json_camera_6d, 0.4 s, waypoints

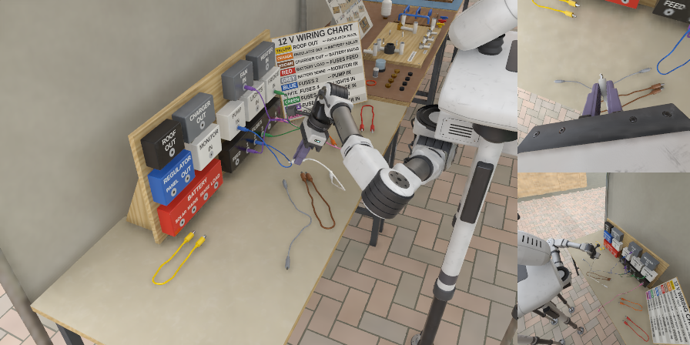R 118 -42 1400, -39 75 54, -6 -61 79, 12. Base. Camera 1051, -4 -79 -61
{"arm": {"position": [0.118, -0.042, 1.400], "rotation": [-0.918, -0.275, -0.285, -0.064, -0.607, 0.792], "gripper": 0.012}, "base": [0.000, 0.000, 0.000]}

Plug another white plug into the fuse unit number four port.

{"arm": {"position": [0.127, -0.099, 1.399], "rotation": [-0.904, -0.365, -0.222, 0.054, -0.614, 0.788], "gripper": 0.000}, "base": [0.000, 0.000, 0.000]}
